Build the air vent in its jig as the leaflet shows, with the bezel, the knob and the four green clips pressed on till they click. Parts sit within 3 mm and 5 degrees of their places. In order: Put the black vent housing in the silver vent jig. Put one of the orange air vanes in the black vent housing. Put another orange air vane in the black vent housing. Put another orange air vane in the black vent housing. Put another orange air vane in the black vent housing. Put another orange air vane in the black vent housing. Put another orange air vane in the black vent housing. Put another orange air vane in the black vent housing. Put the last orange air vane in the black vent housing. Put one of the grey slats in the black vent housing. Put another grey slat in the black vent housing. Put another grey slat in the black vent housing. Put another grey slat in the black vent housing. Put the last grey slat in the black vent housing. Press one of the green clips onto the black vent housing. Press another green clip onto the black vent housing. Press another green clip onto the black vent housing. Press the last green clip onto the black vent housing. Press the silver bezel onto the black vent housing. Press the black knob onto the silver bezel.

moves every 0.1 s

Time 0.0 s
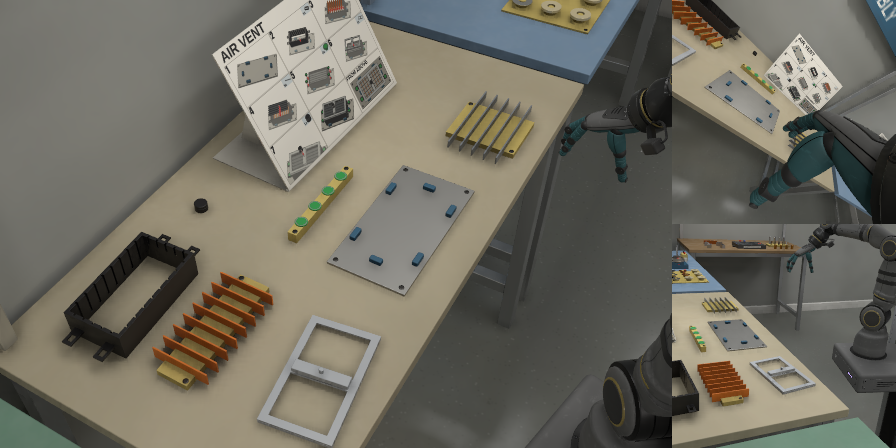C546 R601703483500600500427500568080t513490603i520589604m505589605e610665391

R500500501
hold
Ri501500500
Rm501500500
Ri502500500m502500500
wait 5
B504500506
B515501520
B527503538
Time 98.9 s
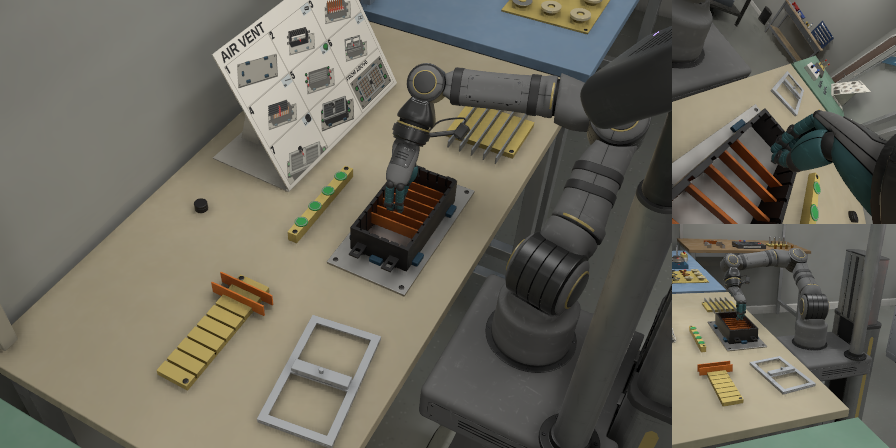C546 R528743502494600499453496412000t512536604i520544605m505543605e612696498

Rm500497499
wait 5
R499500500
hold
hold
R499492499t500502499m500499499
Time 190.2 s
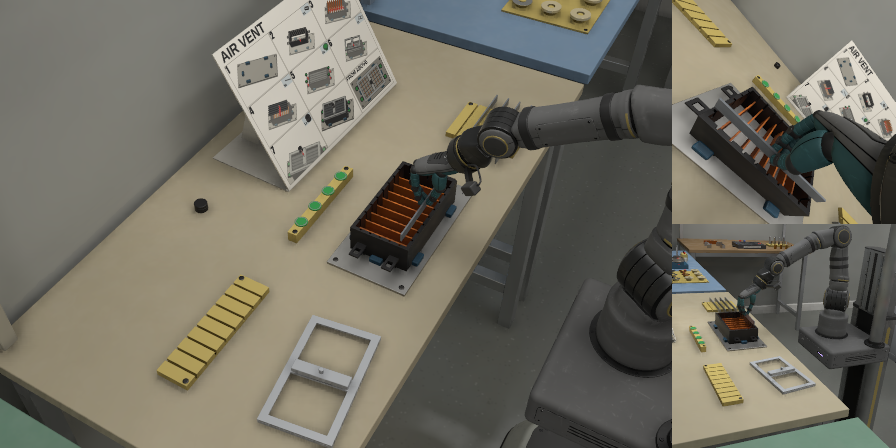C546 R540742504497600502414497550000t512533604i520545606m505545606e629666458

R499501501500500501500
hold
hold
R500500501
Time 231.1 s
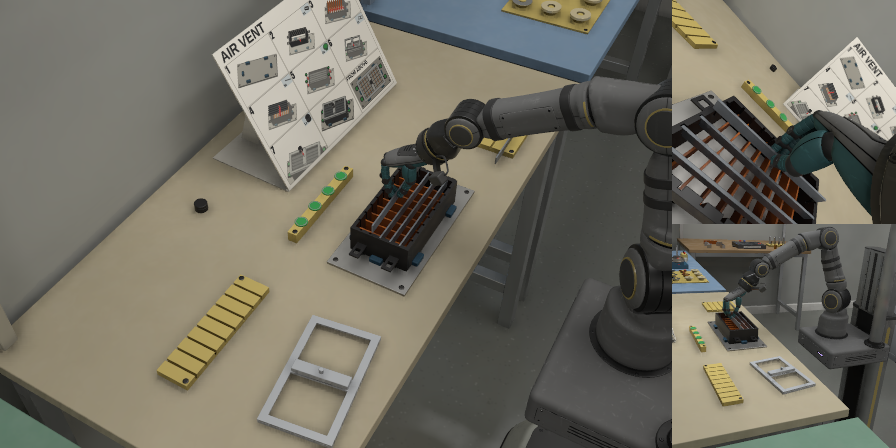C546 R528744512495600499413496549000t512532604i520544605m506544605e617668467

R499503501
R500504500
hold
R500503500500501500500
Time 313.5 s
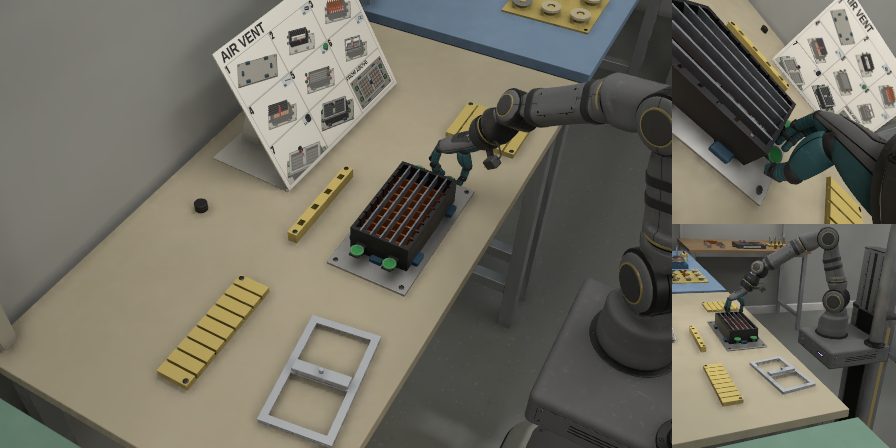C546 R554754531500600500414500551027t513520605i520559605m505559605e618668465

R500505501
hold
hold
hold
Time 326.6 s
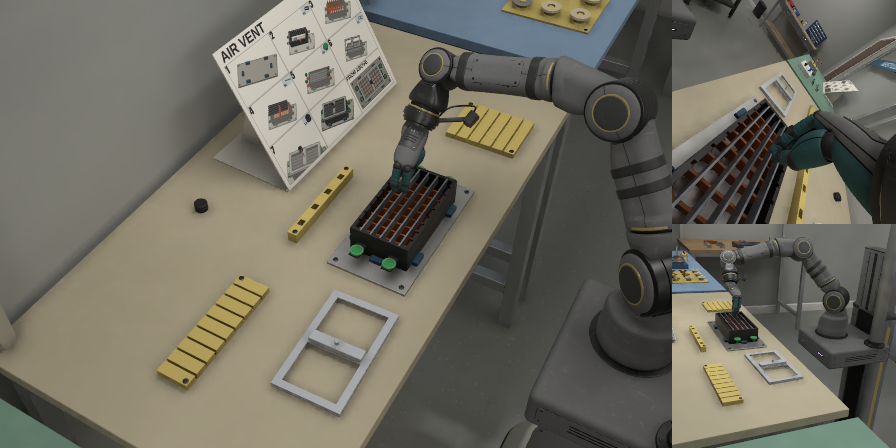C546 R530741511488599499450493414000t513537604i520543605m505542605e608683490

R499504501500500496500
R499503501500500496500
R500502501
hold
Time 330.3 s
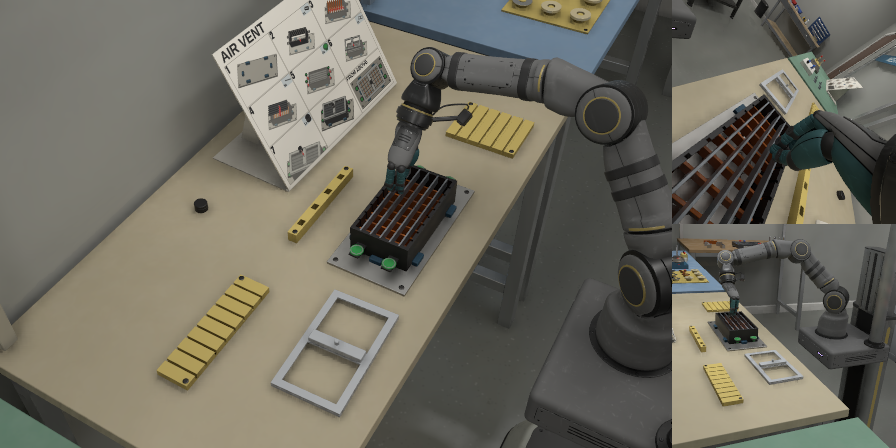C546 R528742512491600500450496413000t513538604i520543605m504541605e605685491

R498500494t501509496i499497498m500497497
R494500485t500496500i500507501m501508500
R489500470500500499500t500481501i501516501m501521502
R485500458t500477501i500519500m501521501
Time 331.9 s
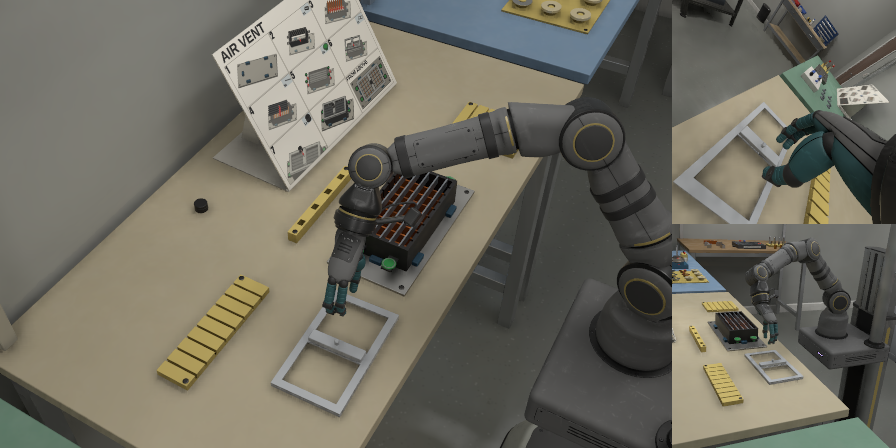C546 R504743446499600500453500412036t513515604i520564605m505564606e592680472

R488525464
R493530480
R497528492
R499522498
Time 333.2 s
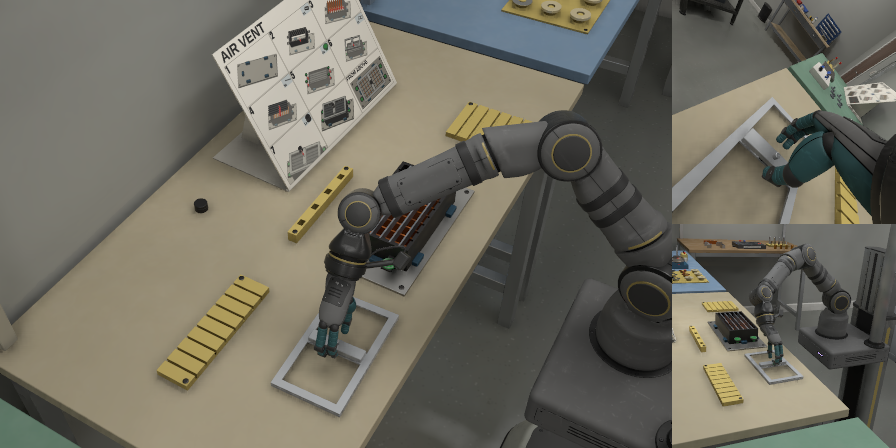C546 R501758439500600500453500412036t513515604i520564605m505564606e584685472

R500512502
hold
hold
hold
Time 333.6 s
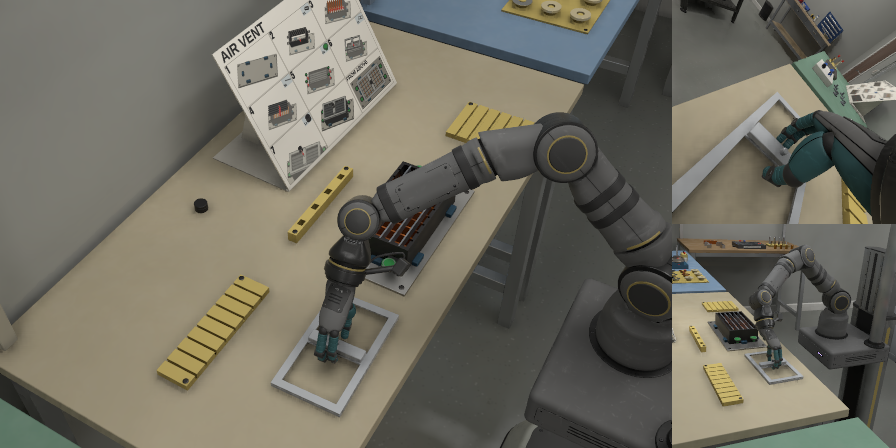C546 R501761440500600500453500412036t513515604i520564605m505564606e583686473

Rt500504500i500497500m500497500
Rt500506500i500495500m500494500
Ri500495500
Rt500505500i500495500m500494500
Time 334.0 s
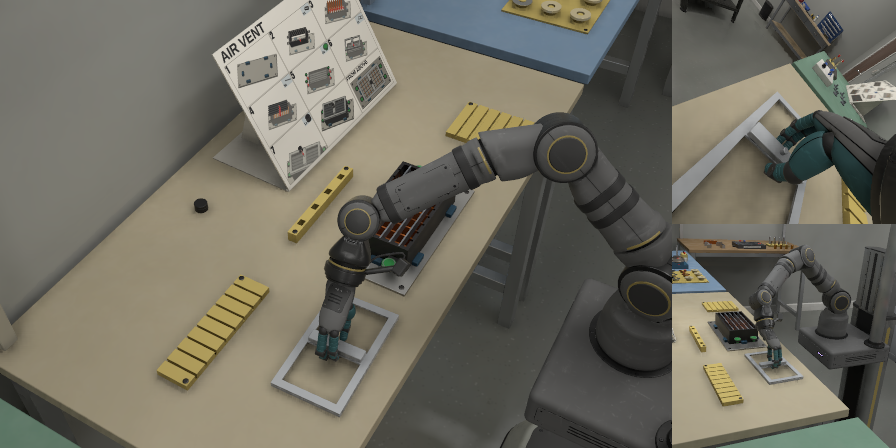C546 R501761440500600501453501412026t513520604i520559605m505559606e583686473

Rt500504500i500495500m500494500
Rt500504500i500495500m500494500
Rt500504500i500495500m500494500
Rt500499500m500499499
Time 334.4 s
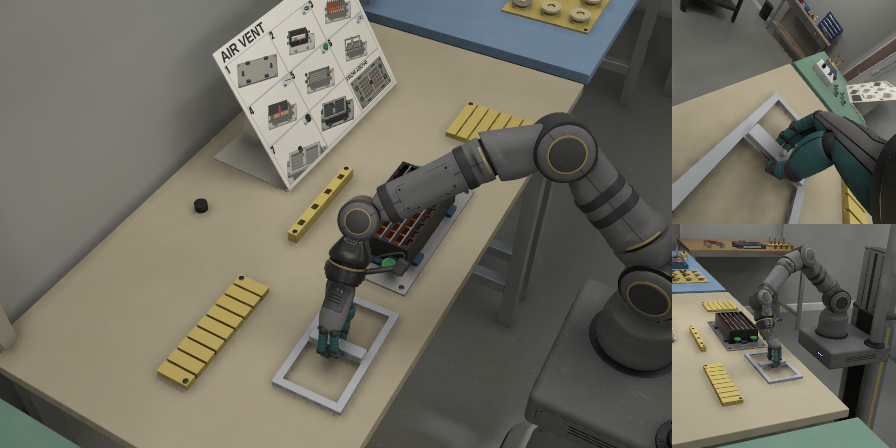C546 R501761440500600501453501412019t513522605i520554606m505554606e583686473

Rt500504499i500499499m500497498
Rt500509498i500498499m500496498
Rt501511497i499497499
Rt501511497i499496499m500495498
R500499500i499495499
R500493500
R501484500
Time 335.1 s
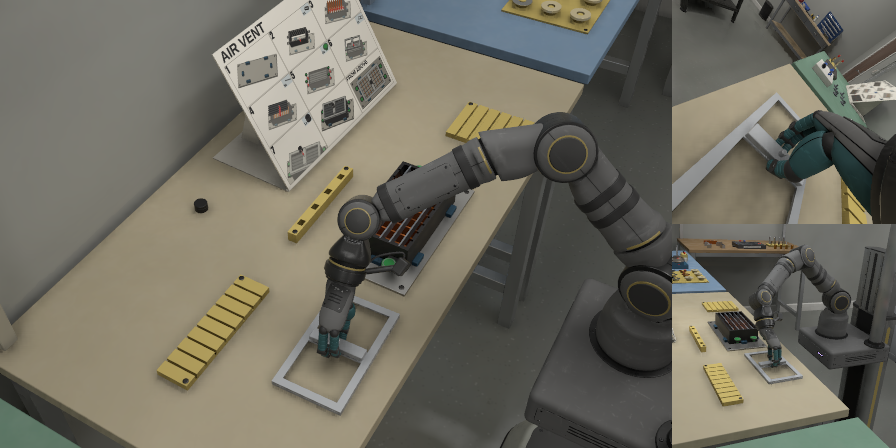C546 R501760440500600501453501412016t513524604i520553605m506553605e584686472

R501468501
R501455502
R502443505
R506440512500500501500
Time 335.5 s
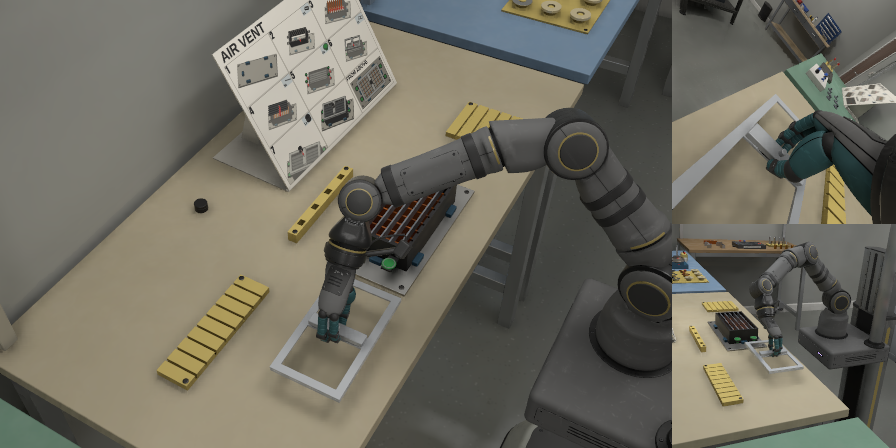C546 R501748440500600501453501412016t513524604i520554605m506553605e587682471

R514453529
R521471546499501501500
R526487559499501501500
R529495565499501501500
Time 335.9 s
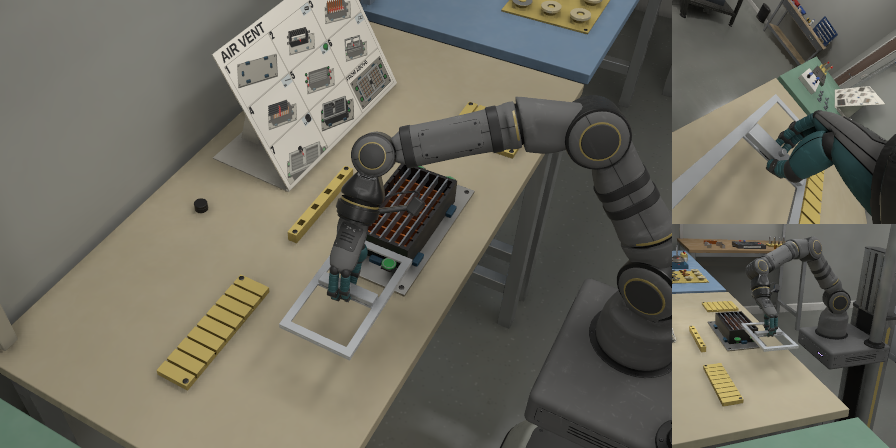C546 R507737452498600500453499412016t513525604i520554605m506553605e594678472

R531498567500501502500
R531499567
R531500568500501502500
R530500567
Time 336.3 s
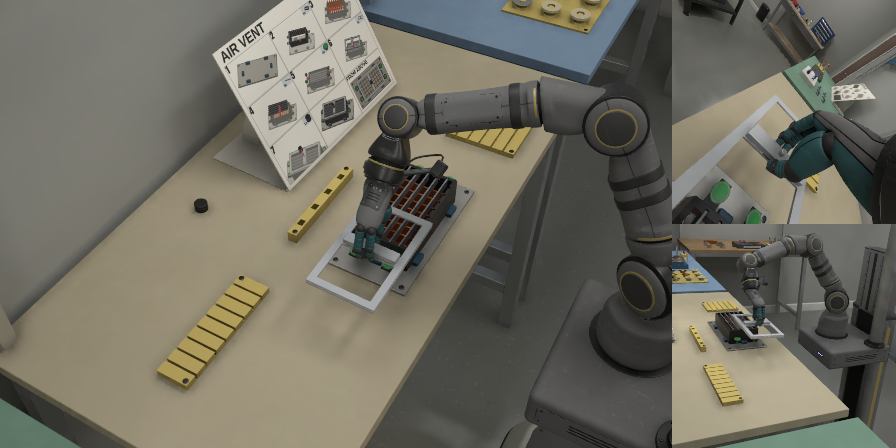C546 R515736470496600500452498412016t513525604i520553605m506553605e602676476

R531500568500501501500
R531499567500501501500
R530499566500501501500
R528500562500501501500
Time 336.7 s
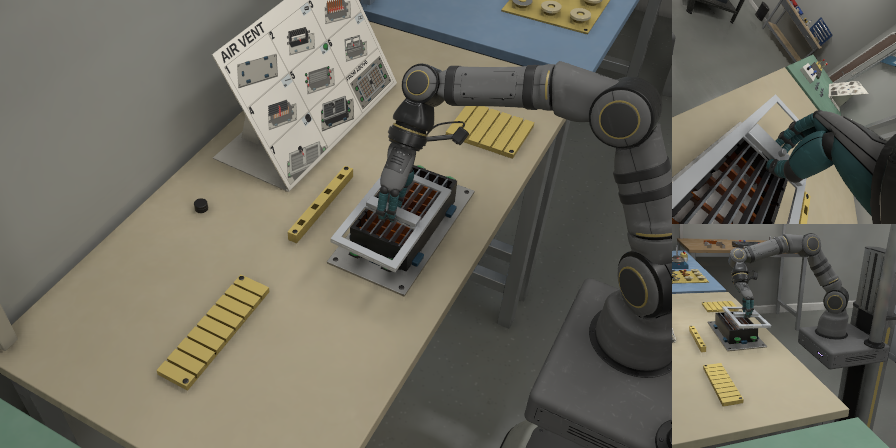C546 R526736494494600500451497413016t513525604i520553605m506553605e607677481

R524505553
R519510542501501501500
R512512526
R506512514
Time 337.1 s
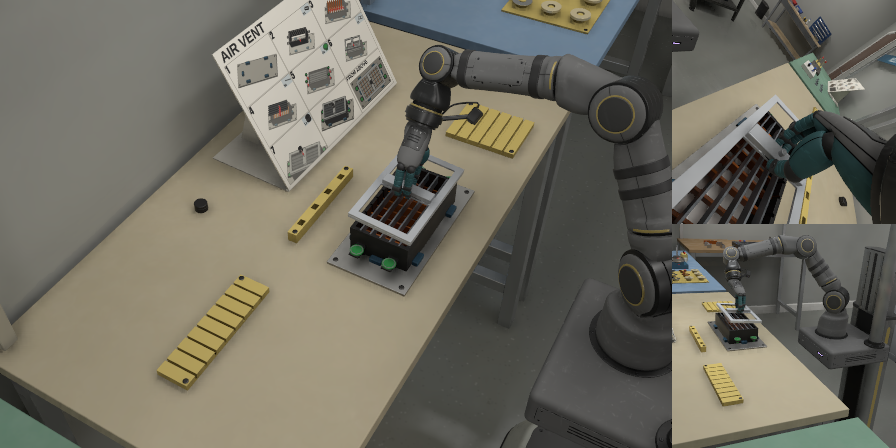C546 R533738508493600500450497413016t513525604i520553605m506553605e608680486

R502509505500500500500
R501507502
hold
hold
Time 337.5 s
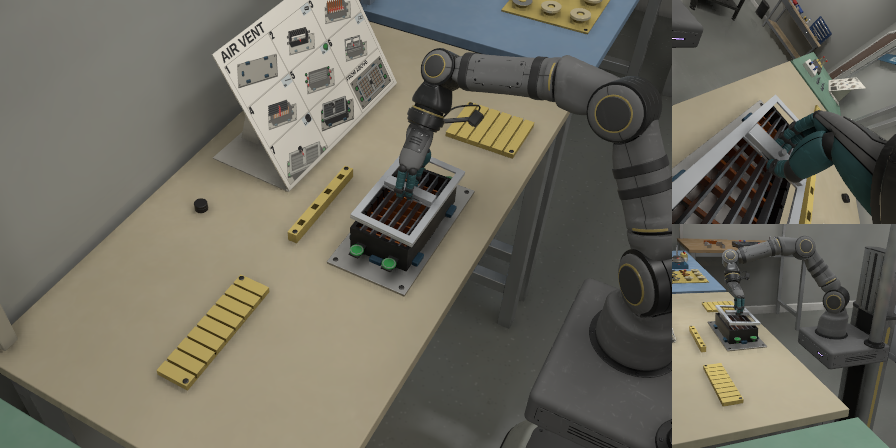C546 R534741510493600500450497413016t513525604i520553605m506553605e608681487

R500500500
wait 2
R499501500499499500500
R499503500498499501500
R499504500497499501500
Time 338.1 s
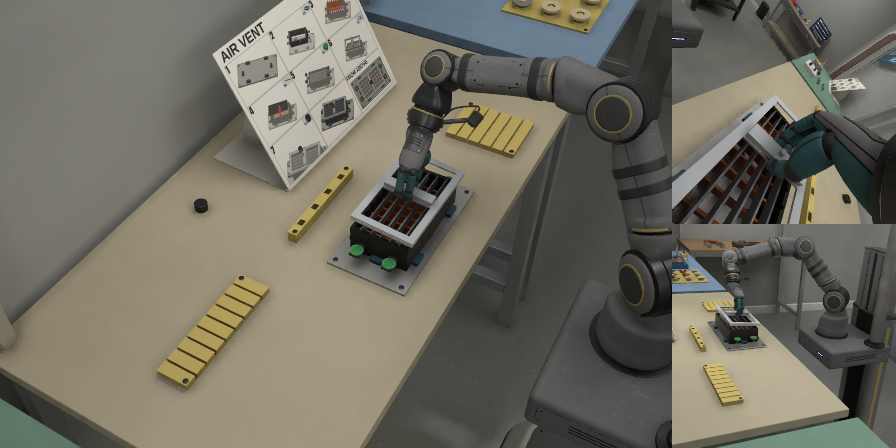C546 R533741510493600500450496413016t513525604i520553605m506553605e608681488

R499505500497499501500
R499505500
R499505501
R499504500
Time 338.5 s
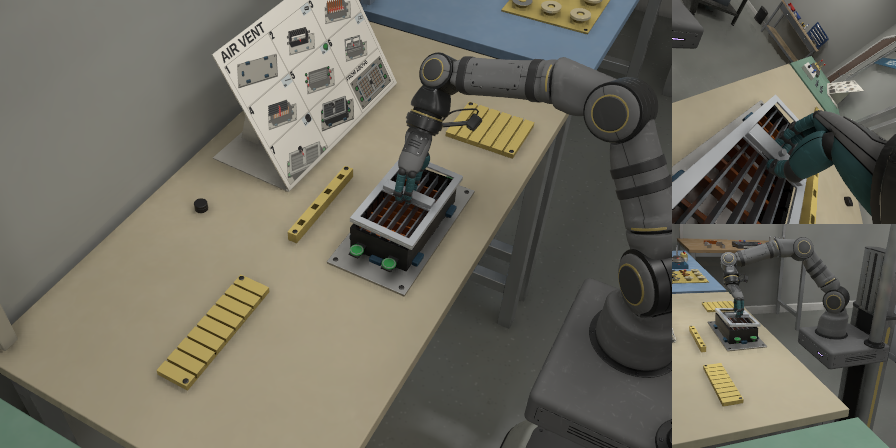C546 R533743509492600497451493413016t513525604i520553605m506553605e608682489

R499504500
R498503500
R497502499
R496500499
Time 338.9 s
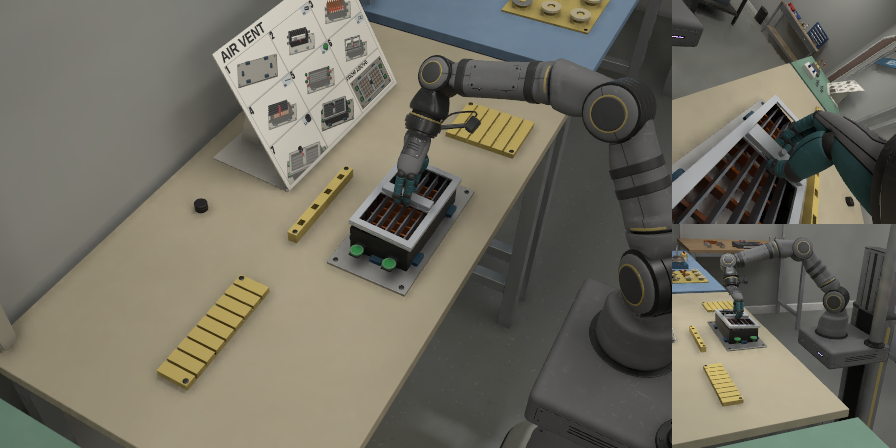C546 R532745509492600497451493413016t513525604i520553605m506553605e607683490

R496500499
R497501499500500498500
R498502500500500497500m499495499
R499503500500500496500
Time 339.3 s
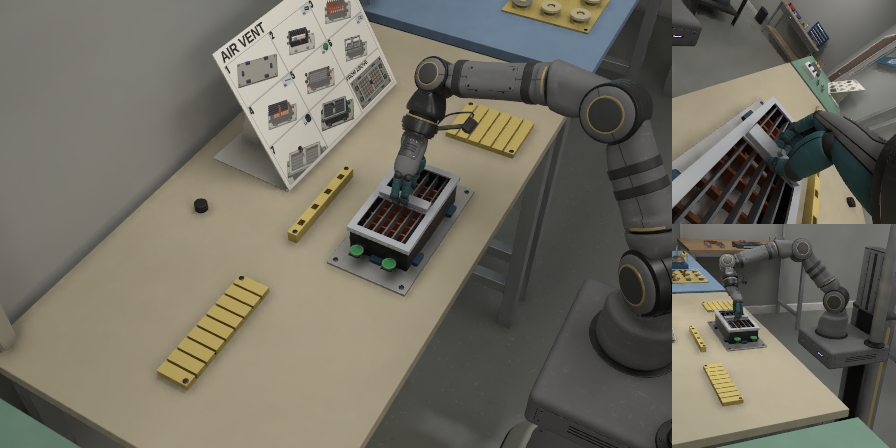C546 R531745509493600497451494413011t514528603i519551605m505551605e606683490

R499503501500500496500i500497499
R499503500500500496500
R500503500500500496500m500496498
Rt500507498
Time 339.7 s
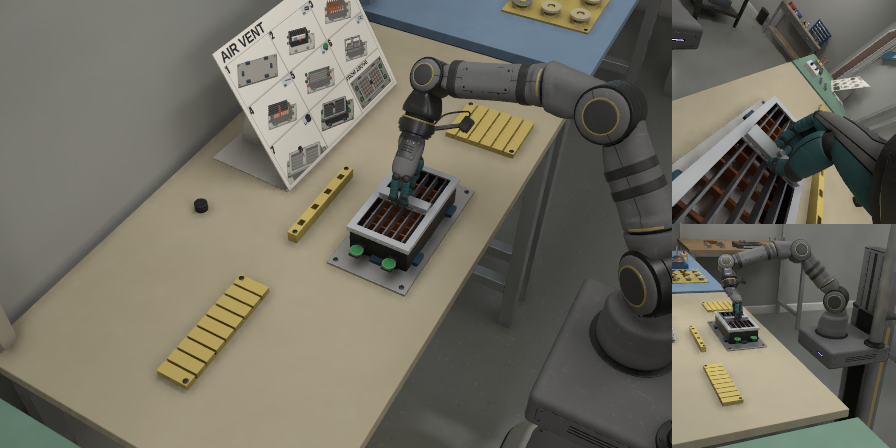C546 R531746509497600497451496413011t514527604i520551605m505551605e605684490

R501503501t500508498
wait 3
R501501501
R502501501500500501500
R502502501
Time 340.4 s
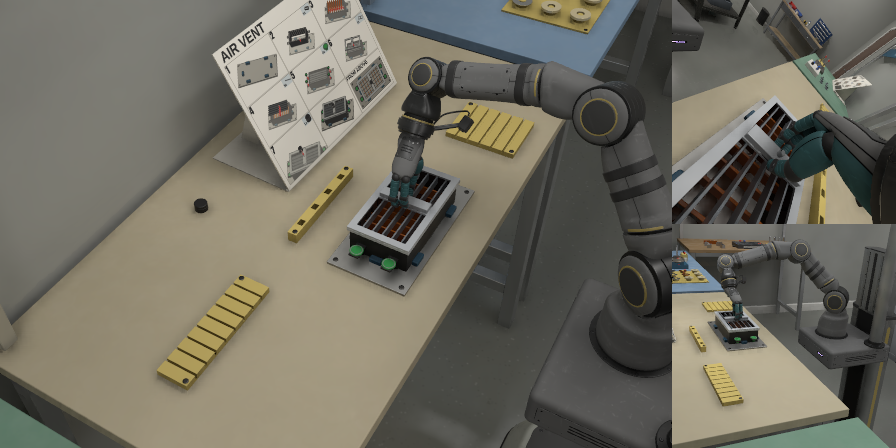C546 R532746509499600497451497413015t513525604i520553605m505553605e604685490

R501503501
R501503501
hold
R501501501
R501500501
R501498501
R501496501
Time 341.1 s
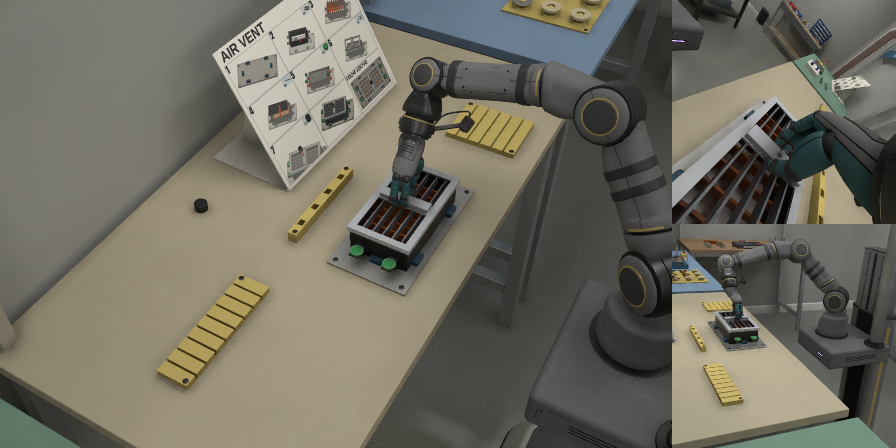C546 R532746509498600497451496413015t513525604i520553605m505553605e605684490

hold
hold
hold
hold
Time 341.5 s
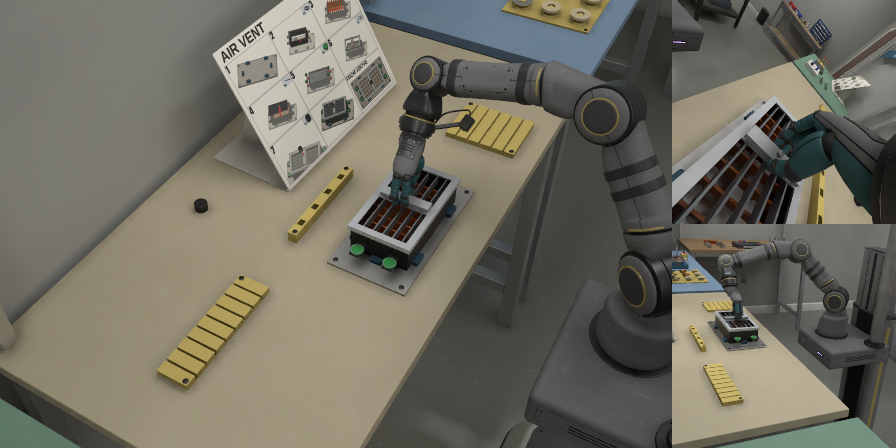C546 R532745509498600497451496413016t513525604i520553605m505553605e605684490

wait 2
R500500500
R500501500t501508498i499496499m500496499
Rt500503500i500499500m500498500
R501501501t500499500i500501500m500501500
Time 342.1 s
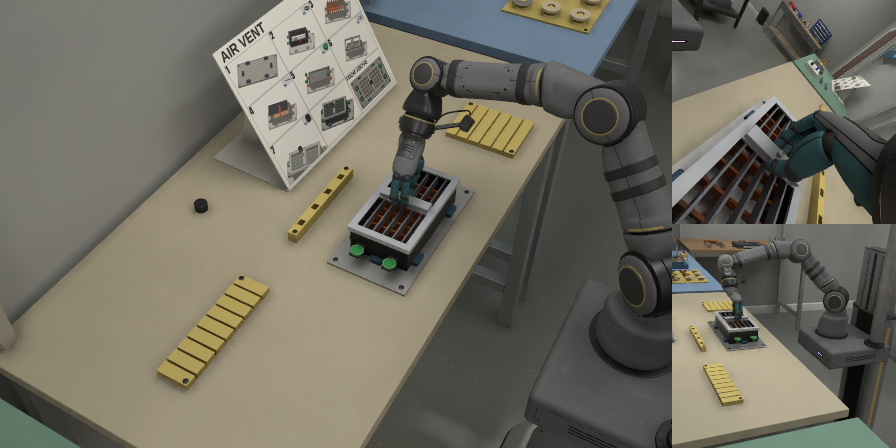C546 R532745509498600497451496413018t513523605i520554606m505554606e605684490

Rt500499500i500501500
Rt500498500i500502500m500502500
Rt500497500i500502500m500502500
R500500500t500494500i500506500m500507500
Rt500491500i500509500m500510500
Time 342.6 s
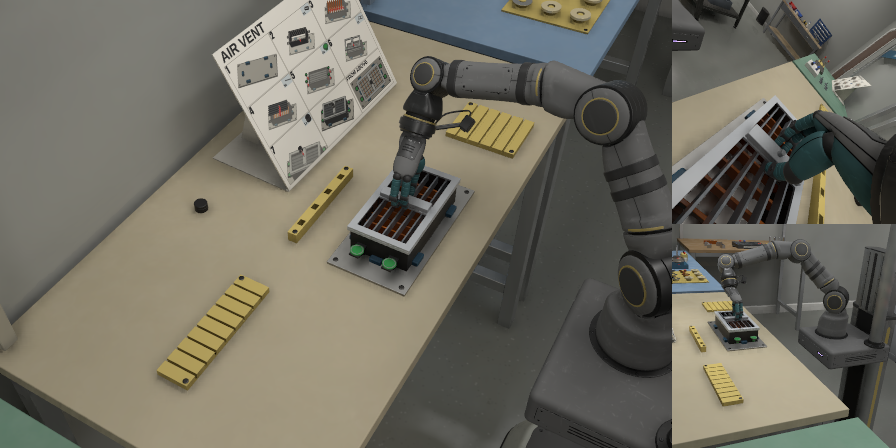C546 R532746510498600497451496413027t513519605i520559606m505559606e605684490

Rt500493500
hold
hold
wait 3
R500498500
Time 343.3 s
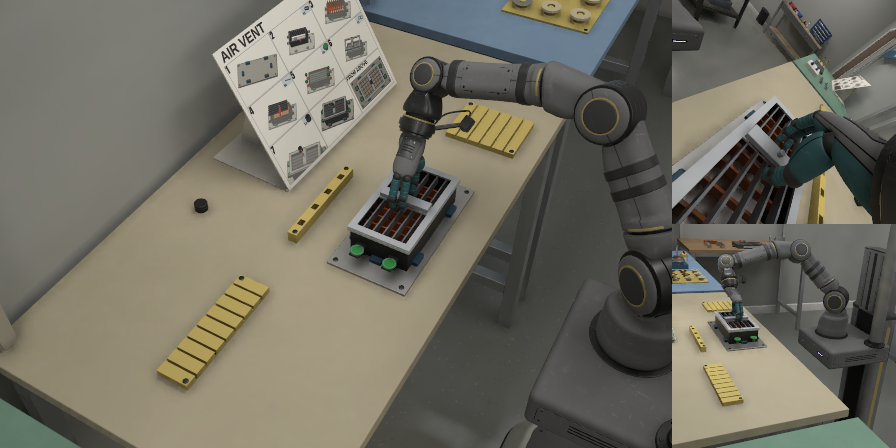C546 R532746509498600497451496413039t513514605i520565606m505566606e605684490

R500492500
R500485500
R500477500
R500472500
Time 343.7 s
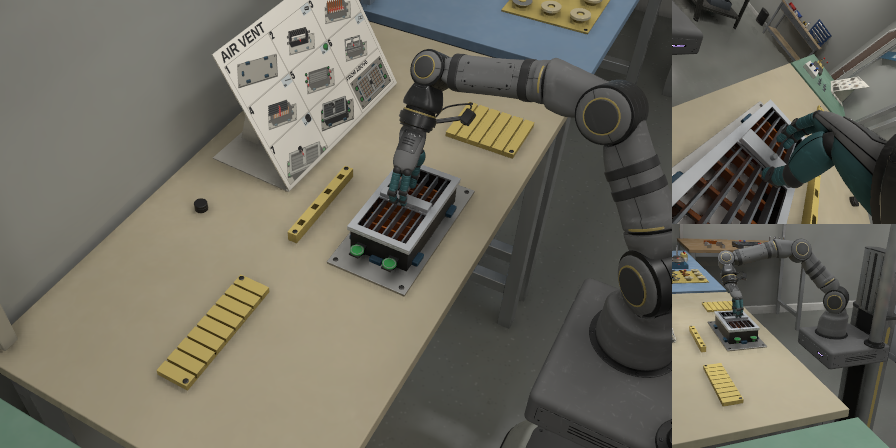C546 R532741509498600497451496413039t513514605i520565606m505566606e605684490

R500474500
R500479500
R500487500
hold
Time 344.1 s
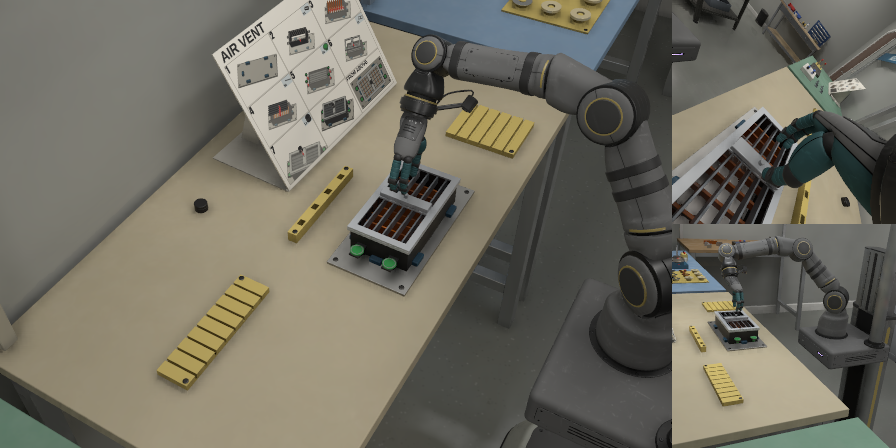C546 R532735509498600497451496413039t513514605i520565606m505566606e605683488

hold
hold
hold
hold
B506505500
